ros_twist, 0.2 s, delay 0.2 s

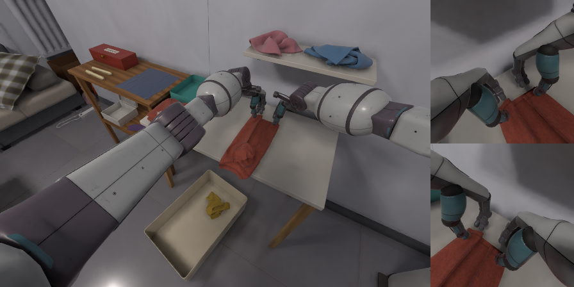R 976 -141 780, 0 22 -98, 99 -15 -4, 28, tips 21 34 153, 30 82 154, 6 82 155. L 1007 -45 784, -13 -18 -97, -87 49 3, 28, tips 21 -34 153, 30 -82 155, 6 -83 155. Base. Head 12 48. Camera 216 16 1381, 65 14 -74, 21 -98 0

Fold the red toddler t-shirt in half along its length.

right_twist: {linear: {x: 0.004, y: 0.000, z: -0.012}, angular: {x: 0.00, y: 0.00, z: 0.00}}
right_gripper: {position: 0.028}
right_thumb: {thumb_x: 0.000, thumb_y: 0.000, thumb_z: 0.000}
right_index: {index_x: 0.000, index_y: 0.000, index_z: 0.000}
right_middle: {middle_x: 0.000, middle_y: 0.000, middle_z: 0.000}
left_twist: {linear: {x: 0.001, y: -0.002, z: -0.007}, angular: {x: 0.00, y: 0.00, z: 0.00}}
left_gripper: {position: 0.028}
left_thumb: {thumb_x: 0.000, thumb_y: 0.000, thumb_z: 0.000}
left_index: {index_x: 0.000, index_y: 0.000, index_z: 0.000}
left_middle: {middle_x: 0.000, middle_y: 0.000, middle_z: 0.000}
cmd_vel: {linear: {x: 0.000, y: 0.000}, angular: {z: 0.00}}
head: {pan: 0.00, tilt: 0.00}
